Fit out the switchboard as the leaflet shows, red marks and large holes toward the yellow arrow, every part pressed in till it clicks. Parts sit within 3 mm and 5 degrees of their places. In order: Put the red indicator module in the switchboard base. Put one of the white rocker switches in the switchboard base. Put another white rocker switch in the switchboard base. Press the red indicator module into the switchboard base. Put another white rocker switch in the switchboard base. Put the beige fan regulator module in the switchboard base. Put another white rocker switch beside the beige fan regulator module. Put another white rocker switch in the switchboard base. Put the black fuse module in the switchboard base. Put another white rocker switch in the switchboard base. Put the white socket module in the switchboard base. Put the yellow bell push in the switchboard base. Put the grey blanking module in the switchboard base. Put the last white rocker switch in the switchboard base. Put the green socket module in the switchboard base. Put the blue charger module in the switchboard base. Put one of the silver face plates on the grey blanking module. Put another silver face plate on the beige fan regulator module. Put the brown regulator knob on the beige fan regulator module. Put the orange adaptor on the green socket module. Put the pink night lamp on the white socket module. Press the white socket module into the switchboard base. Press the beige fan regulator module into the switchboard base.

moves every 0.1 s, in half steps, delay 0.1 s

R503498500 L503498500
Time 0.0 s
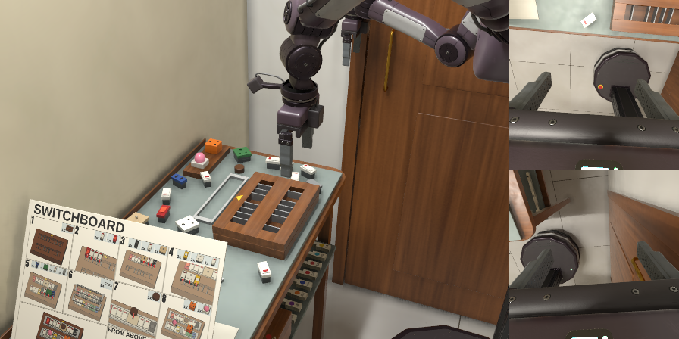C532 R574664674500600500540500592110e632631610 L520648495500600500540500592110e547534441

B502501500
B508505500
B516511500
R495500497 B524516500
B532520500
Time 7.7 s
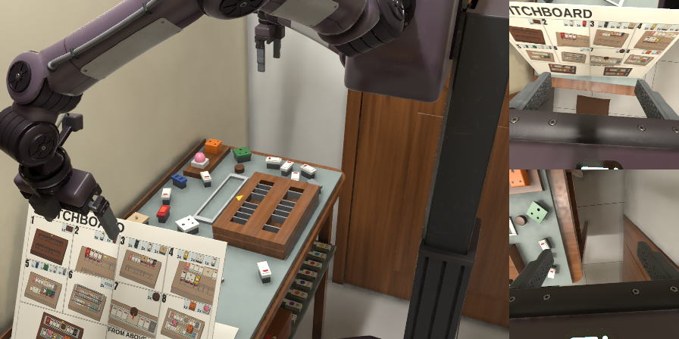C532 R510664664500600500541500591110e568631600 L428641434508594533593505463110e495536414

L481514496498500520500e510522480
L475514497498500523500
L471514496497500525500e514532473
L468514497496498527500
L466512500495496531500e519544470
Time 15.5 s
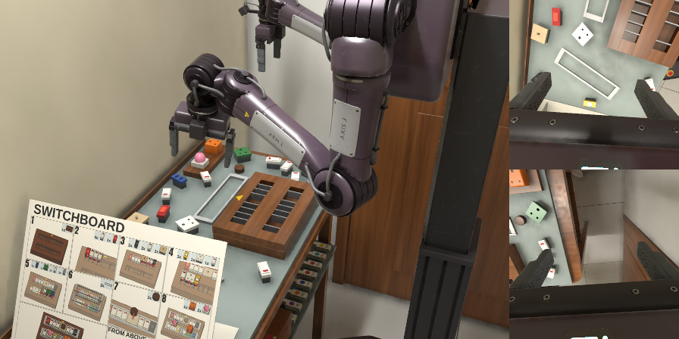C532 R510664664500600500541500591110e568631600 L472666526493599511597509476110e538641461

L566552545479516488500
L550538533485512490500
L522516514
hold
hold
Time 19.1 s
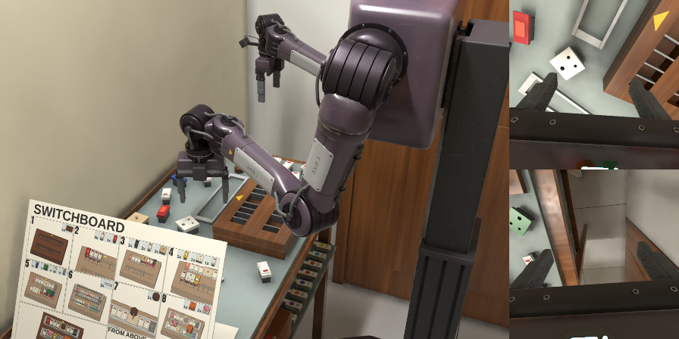C532 R510689664500600500541500591110e568655600 L463704542501600499600499503080e523661479

L444514519499464502495
L458510514499462502500
L472506512502464501500
L477506508502464501500
L479506509502464501496
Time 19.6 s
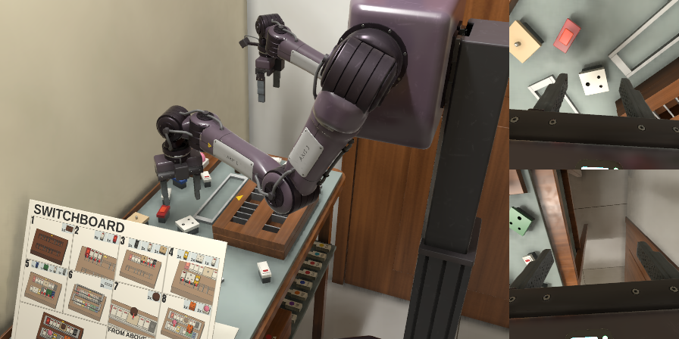C532 R510689664500600500541500591110e568655600 L451708547501600500593499537067e516657488

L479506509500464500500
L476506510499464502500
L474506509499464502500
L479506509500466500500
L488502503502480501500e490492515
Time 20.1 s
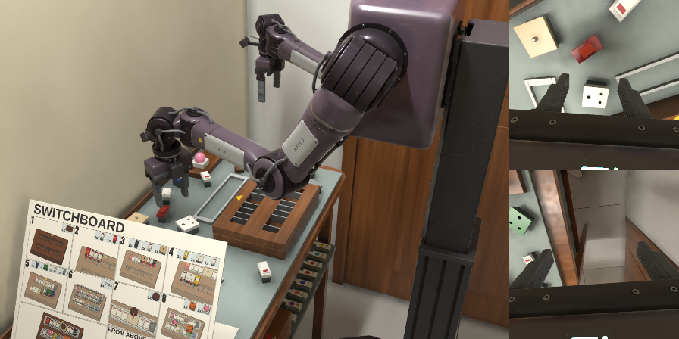C532 R510689664500600500541500591110e568655600 L444710550501600499575500567063e511652495

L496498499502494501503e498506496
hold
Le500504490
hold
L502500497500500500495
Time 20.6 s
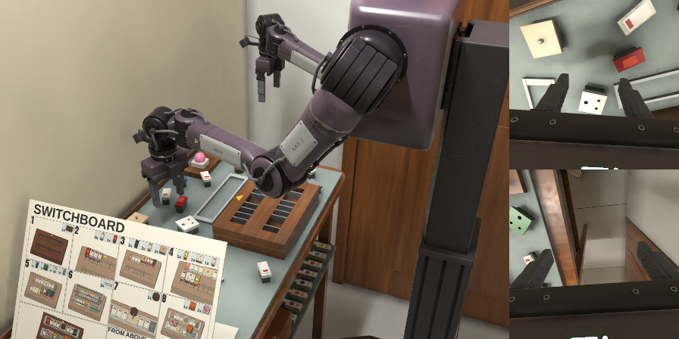C532 R510689664500600500541500591110e568656600 L443710551500600499571500571066e512654493

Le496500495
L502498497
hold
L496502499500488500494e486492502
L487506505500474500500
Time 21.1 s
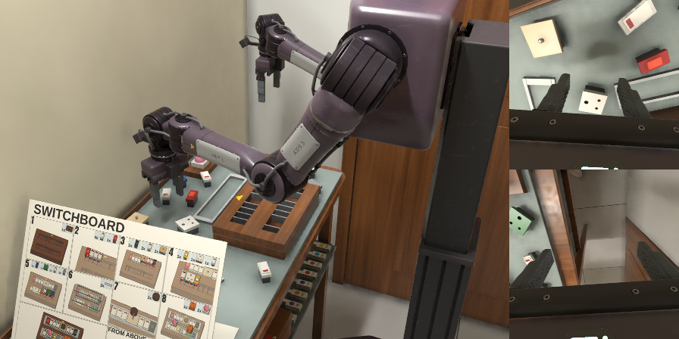C532 R510689664500600500541500591110e568656600 L443710551500600499570500572059e511654491

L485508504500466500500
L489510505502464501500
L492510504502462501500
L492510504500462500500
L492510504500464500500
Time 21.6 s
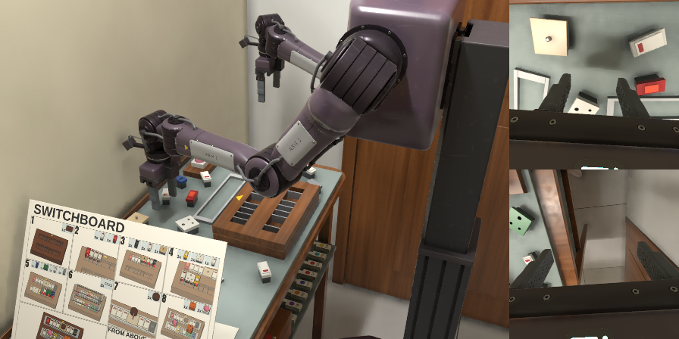C532 R510689664500600500541500591110e568656600 L439713553500600500542500591059e508651494

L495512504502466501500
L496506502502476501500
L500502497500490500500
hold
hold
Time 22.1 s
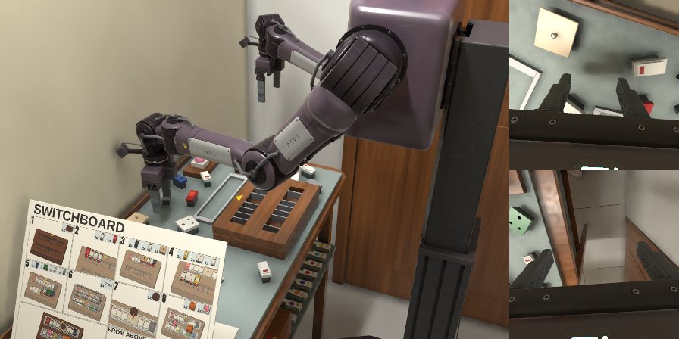C532 R510689664500600500541500591110e568656600 L438716554500600500522500597059e507650496

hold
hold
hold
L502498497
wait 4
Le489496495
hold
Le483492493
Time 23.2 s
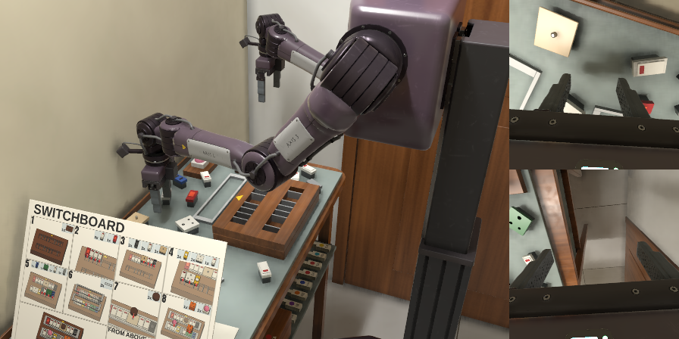C532 R510689664500600500541500591110e568656600 L438716554500600499523500597059e507650495

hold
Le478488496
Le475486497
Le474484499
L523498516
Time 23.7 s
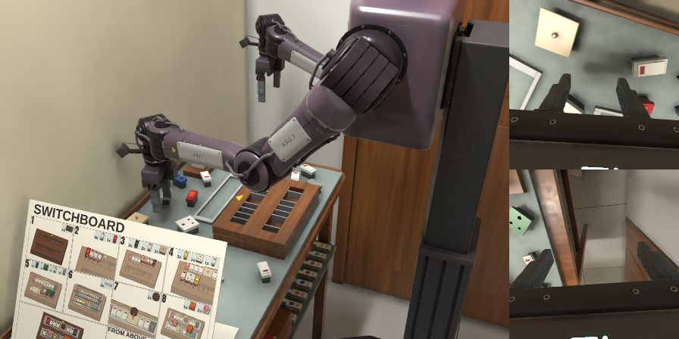C532 R510689664500600500541500591110e568656600 L438716554500600500523500597059e502648493

L548500539500498500500
L565500557
L567500561
L554508551
L536520536
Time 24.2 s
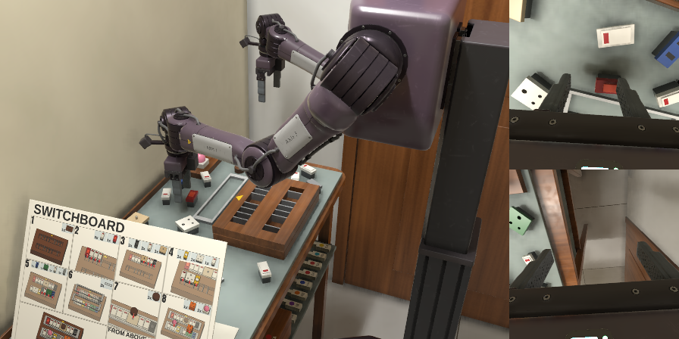C532 R510689664500600500541500591110e568656600 L453717568500600499522501598059e508649498

L517526517503500500500
L506528502
L502520497
hold
hold
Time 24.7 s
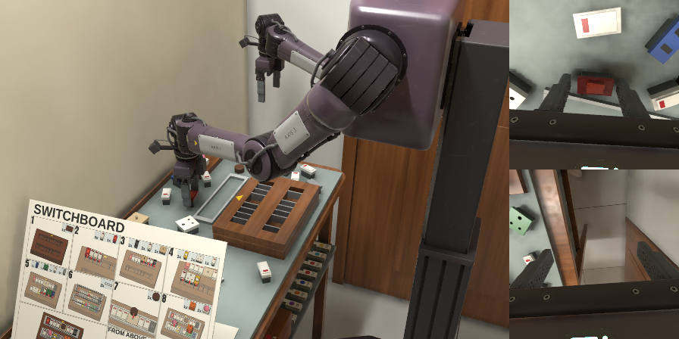C532 R510689664500600500541500591110e568656600 L455723571500600500522500598059e507648500

hold
hold
L502498497500500500460
L502498497500500500460
L502498497500500500460
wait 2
L501498496500500500460
L501498496500500500490
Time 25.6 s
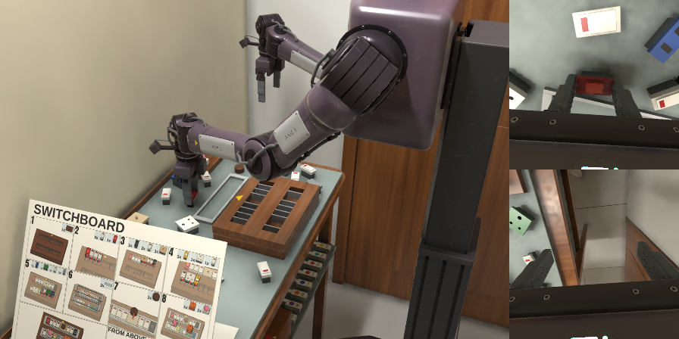C532 R510689664500600500541500591110e568656600 L455723571500600500522500598044e507647500

L502498497500500500490
L502498497502500501490
hold
L501498496500500500500
hold
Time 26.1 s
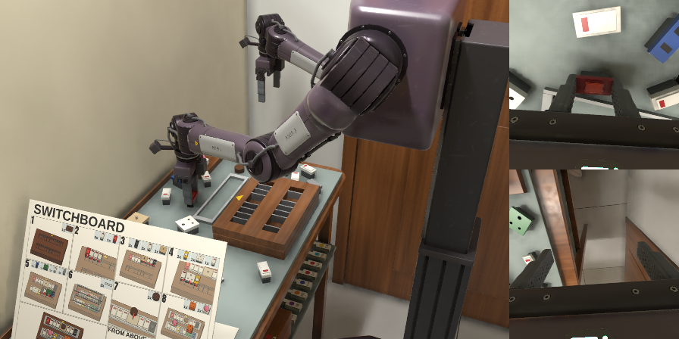C532 R510689664500600500541500591110e568656600 L455723570500600500522500598043e507648500

hold
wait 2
Le487488505
L501498498e475480507
L501498498e468474507
Le466470510
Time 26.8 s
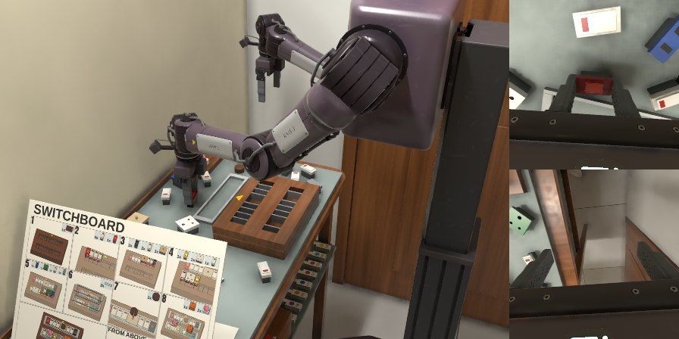C532 R510689664500600500541500591110e568656600 L455723571500600500522500598043e504645500

Le465464512
Le465460514
Le467456518
Le472454522
Le477454525
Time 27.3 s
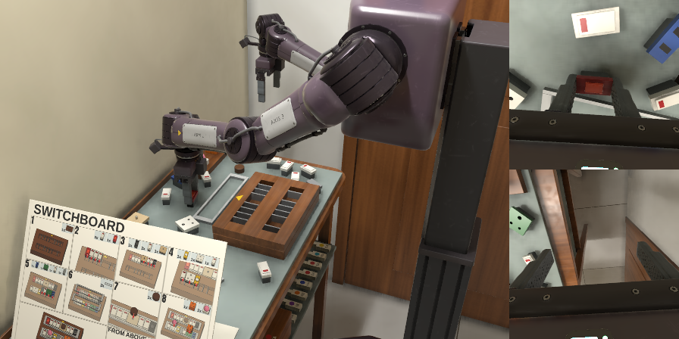C532 R510689664500600500541500591110e568656600 L455723571500600500522500598043e496636503

Le483454530
Le490454535
Le498454538
L502488497500504500500e500462532
L503464495500518500500
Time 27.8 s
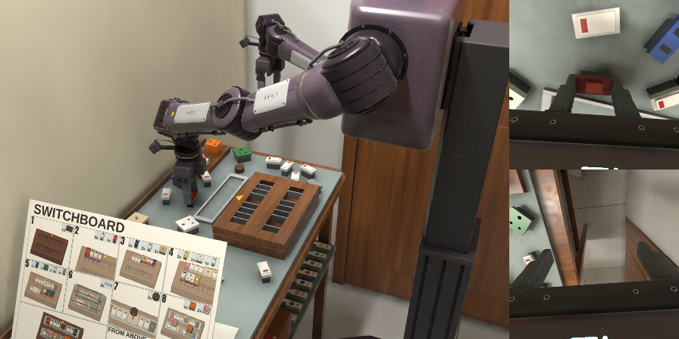C532 R510689664500600500541500591110e568656600 L455723571500600500522500598043e493625510

L506446495500532500500
L507460490500538500500
L505480489500538500500
L507490490500538500500
L507490493501538498500
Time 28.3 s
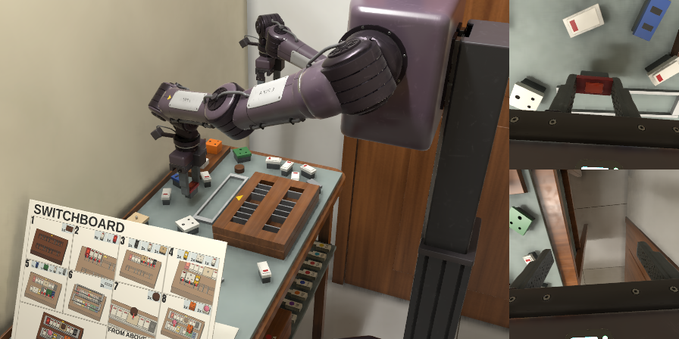C532 R510689664500600500541500591110e568656600 L455715570500600500550500586043e489625505

L506490492500536500500
L503490490500536500500
L504490488500538500500
L504490491500538500500e493488500
L504490491500536500500
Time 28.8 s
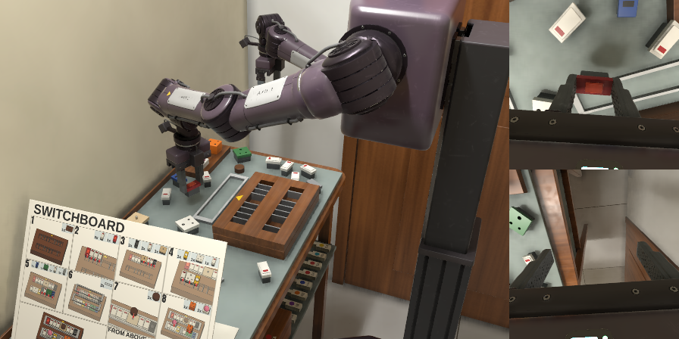C532 R510689664500600500541500591110e568656600 L456713568500600500578500563043e486625503

L504490491500536500500
L507492490501538498500
L504492491500536500500
L504492491500536500500
L508492489500538500500
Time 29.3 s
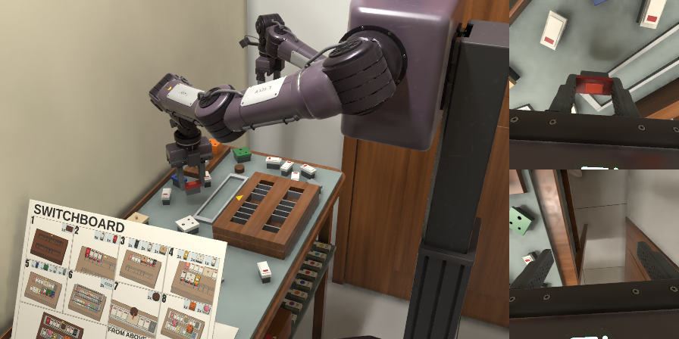C532 R510689664500600500541500591110e568656600 L456711567500600500595500532043e484624501

L511490481502538501500
L518488471502536501500
L530488458500536500500e481504452
L541486446500538500500e475496443
L548486443500538500500e473486439
